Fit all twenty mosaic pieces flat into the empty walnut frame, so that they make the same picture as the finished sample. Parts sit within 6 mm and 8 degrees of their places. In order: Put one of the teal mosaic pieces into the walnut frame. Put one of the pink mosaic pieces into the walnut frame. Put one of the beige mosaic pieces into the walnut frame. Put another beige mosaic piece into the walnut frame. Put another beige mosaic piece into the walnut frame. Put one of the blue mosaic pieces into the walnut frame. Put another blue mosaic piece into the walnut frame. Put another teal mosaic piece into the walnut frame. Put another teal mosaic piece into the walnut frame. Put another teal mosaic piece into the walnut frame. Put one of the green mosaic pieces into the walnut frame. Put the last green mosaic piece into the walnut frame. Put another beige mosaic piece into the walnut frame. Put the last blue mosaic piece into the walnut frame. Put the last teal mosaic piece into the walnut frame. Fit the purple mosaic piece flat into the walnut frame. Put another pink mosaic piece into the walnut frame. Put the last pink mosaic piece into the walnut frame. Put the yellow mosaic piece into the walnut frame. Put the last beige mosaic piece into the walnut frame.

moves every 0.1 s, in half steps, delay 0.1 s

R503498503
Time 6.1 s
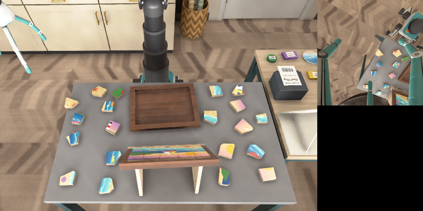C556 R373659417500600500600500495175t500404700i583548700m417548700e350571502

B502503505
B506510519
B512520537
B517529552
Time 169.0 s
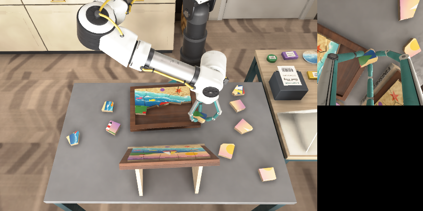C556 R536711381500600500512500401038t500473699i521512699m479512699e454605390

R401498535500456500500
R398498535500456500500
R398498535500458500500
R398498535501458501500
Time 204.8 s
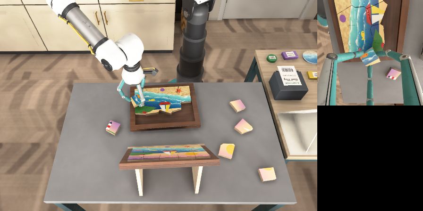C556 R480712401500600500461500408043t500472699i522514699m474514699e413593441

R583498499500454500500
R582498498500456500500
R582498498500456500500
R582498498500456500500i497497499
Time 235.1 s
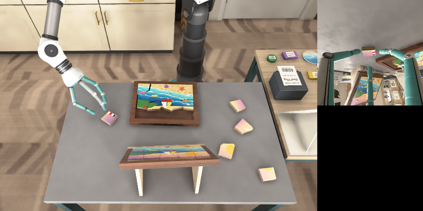C556 R436714394554576464582461541065t500461699i534520699m467520700e413615498

hold
hold
R506498497502496504500
R508498494502490510500
R511496491503484517500
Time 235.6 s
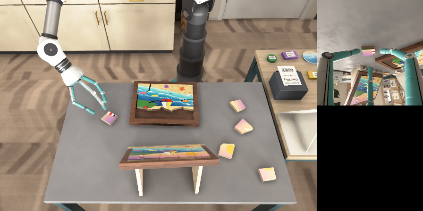C556 R436713394554577465582462542065t500461699i534520699m466520700e412614497

R515496490505480521500e485470455
R517496488505476524500e484466447
R519498488506474525500t500498500i502501500m498501500e484464438
R518498487508474527500e485460434
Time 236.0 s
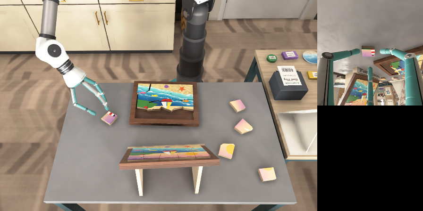C556 R438714393547584473581471552066t500461699i534520699m466520700e410607489

R519500488508474527500t500499500e487458430
R519500488506474528500
R519502488506472528500
R521502490506472528500
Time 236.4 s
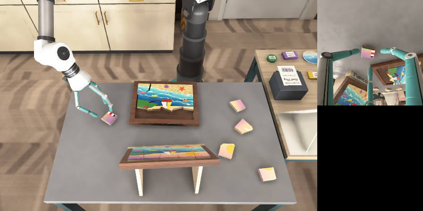C556 R440715391536592483575482563069t500459699i535521699m465521700e408598478

R519504488508474527500
R521504487506474525500
R521504487506474525500e504484429
R521506490506472528500
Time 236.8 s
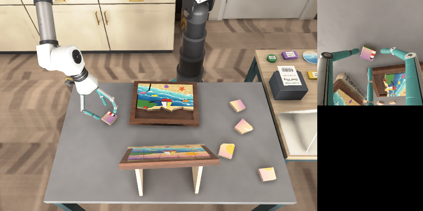C556 R442716390521597493565492576069t500459699i535521699m465521700e408592465

R520506491506474528500
R520508491506476525500
R518508492506478522500
R515506495505482518500
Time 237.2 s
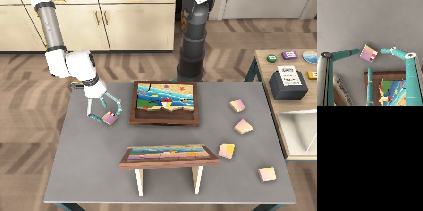C556 R444718388507600498553498585069t500459699i535521699m465521700e410590454

R511504497503486514500
hold
hold
hold
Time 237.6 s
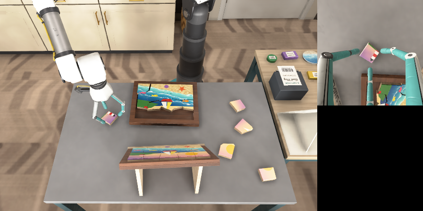C556 R445719388501600500548500588069t500459699i535521699m465521700e411590450

hold
hold
hold
R502498504
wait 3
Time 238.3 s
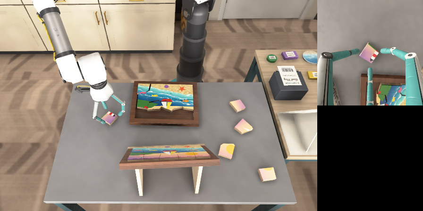C556 R445719388501600500548500588069t500459699i535521699m465521700e411590450

R501500501500502500500
R500504500500504500500
R499508499500504500500
R500512497500504500500
R501516499
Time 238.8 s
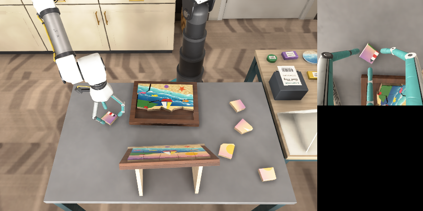C556 R445721388501600500550500587069t500459699i535521699m465521700e411591449

R501516501
R500512503
R500506503
R503502503
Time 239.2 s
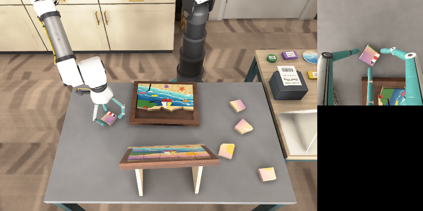C556 R444723388501600500551500586069t500459699i535521699m465521700e412591447

hold
hold
hold
Rt500505500i495497500m505497500
Rt500511500i491494500m510494500
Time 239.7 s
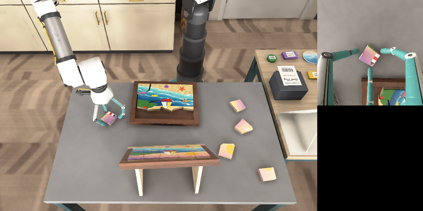C556 R445724388501600500551500586069t500459699i535521699m465521700e412591447

Rt500503500i496498500m504497500
Rt500506499i493496499m508495498
R501498501t500504500i500501500m501500500
Rt500503499i496498499m504498499
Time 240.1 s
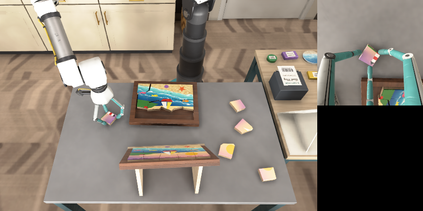C556 R445724388501600500551500586052t500468699i529516699m472515699e412591447

Rt500503500i492496499m507496499
Rt500502499m508496498
Rt500504500
Rt500504499
Rm508498499
Ri492496498
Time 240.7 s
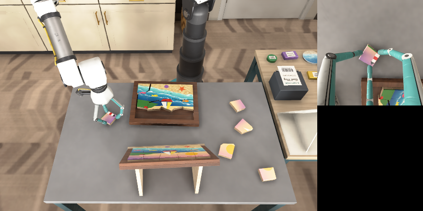C556 R445724388501600500551500586050t500469699i528516699m473515699e412591447

hold
hold
R501488501
R503478503500502500500
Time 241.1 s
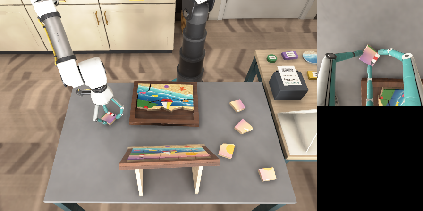C556 R445723388501600500550500586050t500469699i528516699m473515699e412591447

R504464501500504500500e496498518
R510454501500508500500e495498523
R521452501500518500500
R531456502500526500500
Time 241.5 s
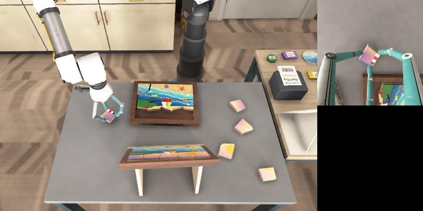C556 R446717388501600500555500584050t500469699i528516699m473515699e411590451

R531468502501526501500
R524480501501520501500
R514490502500512500500i492497498m508498498
R507494501500506500500
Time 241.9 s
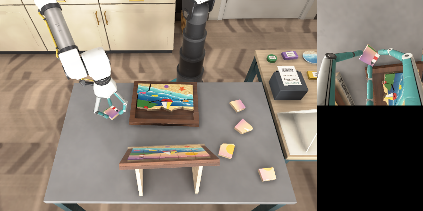C556 R450713388500600500566500575050t500470699i528516699m473515699e411590451

R503496503
hold
hold
R511498503500506500500
R518496504500516500500
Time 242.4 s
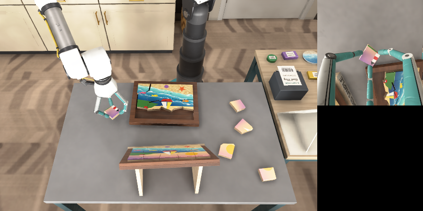C556 R450713388500600500567500575050t500470699i529516699m474515699e411590451

R531496505500526500500
R540494505500532500500
R547496506500536500500
R548496504500540500500e502514483
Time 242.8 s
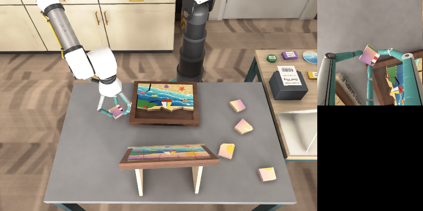C556 R456712388500600500579500562050t500470699i529516699m474515699e411590448

R550496506500542500500t500502500i491498499
R550496506500542500500
R553496506500542500500
R553498506500542500500
